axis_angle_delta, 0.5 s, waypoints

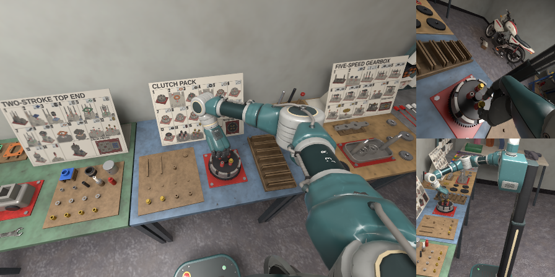R 503 -142 905, 1 -1 -100, -94 -34 -1, 9, tips 15 29 124, 16 64 125, 6 43 74, -10 41 66, -21 40 59. Base. Head -11 53. Camera 127 -17 1528, 59 -11 -80, -19 -98 0

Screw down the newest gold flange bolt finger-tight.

position: 0.0 0.0 0.0; rotation: -0.06 0.22 -0.97 1.1; gripper: 0.4; thumb: 0.0 0.4 0.1; index: 0.0 -0.4 0.0; middle: 0.0 0.0 0.0; ring: 0.0 0.0 -0.1; little: -0.1 0.0 0.0
base: 0.0 0.0 0.0
